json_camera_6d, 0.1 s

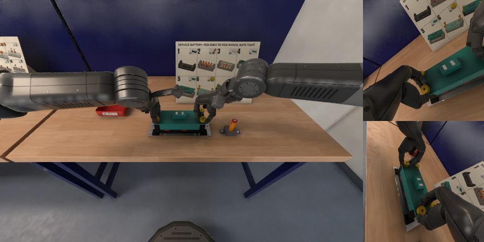R 85 -11 478, 0 70 71, -70 -51 50, 17, tips 16 29 124, 24 61 126, 6 61 125, -10 41 57, -22 42 51. L -100 -9 477, 1 70 71, 10 71 -70, 17, tips 15 -30 124, 24 -62 125, 6 -62 125, -10 -42 56, -22 -42 51. Base. Head 0 36. Camera 414, 0 -70 -71
{"right": {"position": [0.085, -0.011, 0.478], "rotation": [-0.717, 0.500, -0.486, -0.697, -0.509, 0.505], "gripper": 0.017, "thumb": [0.016, 0.029, 0.124], "index": [0.024, 0.061, 0.126], "middle": [0.006, 0.061, 0.125], "ring": [-0.010, 0.041, 0.057], "little": [-0.022, 0.042, 0.051]}, "left": {"position": [-0.100, -0.009, 0.477], "rotation": [0.995, -0.078, 0.060, 0.098, 0.709, -0.698], "gripper": 0.017, "thumb": [0.015, -0.030, 0.124], "index": [0.024, -0.062, 0.125], "middle": [0.006, -0.062, 0.125], "ring": [-0.010, -0.042, 0.056], "little": [-0.022, -0.042, 0.051]}, "base": [0.000, 0.000, 0.000], "head": [0.002, 0.621]}

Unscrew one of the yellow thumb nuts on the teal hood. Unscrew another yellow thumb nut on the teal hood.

{"right": {"position": [0.086, -0.011, 0.478], "rotation": [-0.442, 0.636, -0.633, -0.897, -0.309, 0.316], "gripper": 0.002, "thumb": [0.017, 0.048, 0.118], "index": [0.022, 0.048, 0.121], "middle": [0.006, 0.050, 0.121], "ring": [-0.010, 0.042, 0.056], "little": [-0.021, 0.042, 0.051]}, "left": {"position": [-0.099, -0.010, 0.477], "rotation": [0.901, -0.310, 0.305, 0.435, 0.640, -0.634], "gripper": 0.002, "thumb": [0.018, -0.050, 0.117], "index": [0.022, -0.052, 0.122], "middle": [0.005, -0.052, 0.121], "ring": [-0.010, -0.042, 0.056], "little": [-0.022, -0.042, 0.051]}, "base": [0.000, 0.000, 0.000], "head": [0.002, 0.621]}
